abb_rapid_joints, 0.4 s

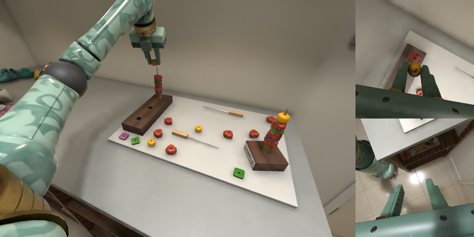R joints 123 53 -81 72 -113 138 -117, 545 -324 248, -4 42 -91, 100 8 0, 44. L joints 105 56 -54 73 111 -134 -94, 613 504 231, 37 21 -90, 50 -87 1, 25. Torso joints 217. Base. Head 38 37. Camera 189 54 405, 63 50 -60, 62 -79 0
T_ROB_R: MoveAbsJ [122.5,53.4,-80.7,72.0,-113.1,137.7,-116.9], vmax, fine, tool0;
T_ROB_R: g_MoveTo 43.6;
T_ROB_L: MoveAbsJ [105.0,56.4,-53.8,73.4,110.7,-133.9,-94.4], vmax, fine, tool0;
T_ROB_L: g_MoveTo 24.7;
Set_torso [217.2];
Set_base [0.0,0.0,0.0];
Set_head [38.2,36.6];

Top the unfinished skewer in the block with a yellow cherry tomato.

T_ROB_L: MoveAbsJ [105.1,54.0,-52.8,68.5,107.2,-132.2,-98.5], vmax, fine, tool0;
T_ROB_L: g_MoveTo 22.6;
Set_base [0.1,-0.3,0.0];
Set_head [38.1,36.6];
